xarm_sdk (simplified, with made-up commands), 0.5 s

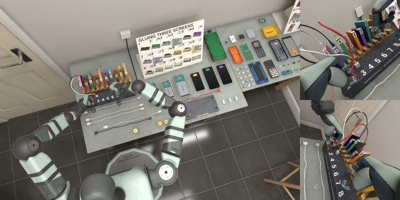R 559 -74 125, -10 14 -98, 82 57 0, 13, tips 12 22 104, 13 58 105, 6 37 63, -8 34 55. L 559 71 89, -1 -32 -95, -100 4 0, 0, tips 13 -30 105, 15 -45 104, 6 -38 52, -8 -36 47. Base. Camera 175 -150 1253, 25 -10 -96, -28 -96 2
right.set_servo_cartesian([559.2, -73.9, 124.7, -179.9, -9.9, 124.6])
right.set_gripper_position(139)
right.move_thumb(12.3, 21.5, 104.1)
right.move_index(12.8, 57.9, 105.0)
right.move_middle(5.5, 36.7, 62.5)
right.move_ring(-8.2, 34.3, 54.9)
left.set_servo_cartesian([558.9, 70.8, 88.6, -179.9, -18.9, -92.4])
left.set_gripper_position(0)
left.move_thumb(12.8, -30.3, 104.6)
left.move_index(14.8, -45.3, 104.4)
left.move_middle(5.6, -37.8, 52.4)
left.move_ring(-8.2, -35.7, 46.8)
base.move(0.0, 0.0, 0.0)

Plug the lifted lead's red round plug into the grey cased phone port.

right.set_servo_cartesian([559.4, -74.6, 124.6, -179.9, -10.0, 124.6])
right.move_thumb(12.3, 22.4, 104.1)
right.move_index(12.5, 57.1, 105.0)
right.move_middle(5.7, 36.2, 62.3)
right.move_ring(-8.2, 34.3, 55.0)
left.set_servo_cartesian([558.1, 70.1, 85.7, -180.7, -10.3, -92.2])
left.move_thumb(18.7, -45.7, 99.6)
left.move_index(16.0, -34.6, 100.4)
left.move_ring(-8.2, -35.7, 46.7)
base.move(0.0, -0.1, 0.0)
